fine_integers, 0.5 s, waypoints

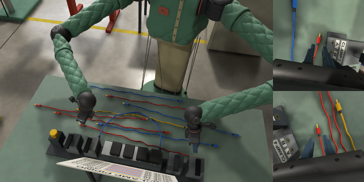R 844 -216 936, 3 -26 -97, -99 -12 0, 27. L 751 376 935, 25 31 -92, 95 12 29, 22. Base. Camera 1284 293 1991, -55 -25 -79, -41 91 0
84401,-21610,93646,22117,-19589,2916,2743,75132,37613,93472,-19815,-23421,-6292,2235,0,0,0

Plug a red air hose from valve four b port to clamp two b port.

84558,-23090,88178,22140,-19576,2910,2733,76533,39249,88406,-19854,-23456,-6216,2243,38,-25,-1
